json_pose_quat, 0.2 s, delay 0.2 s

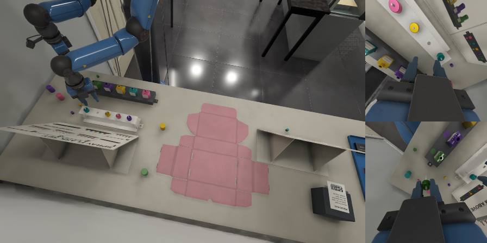R 300 -216 194, -1 0 -100, 65 76 -1, 21. L 450 -79 126, -1 1 -100, 60 -80 -1, 42. Base. Camera 813 396 827, -44 -3 -90, -18 98 6
{"right": {"position": [0.300, -0.216, 0.194], "rotation": [0.003, -0.346, -0.938, 0.002], "gripper": 0.021}, "left": {"position": [0.450, -0.079, 0.126], "rotation": [0.004, -0.948, -0.318, 0.002], "gripper": 0.042}, "base": [0.000, 0.000, 0.000]}

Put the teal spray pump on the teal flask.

{"right": {"gripper": 0.012}, "left": {"position": [0.480, -0.111, 0.123], "rotation": [0.001, -0.924, -0.382, -0.001]}}
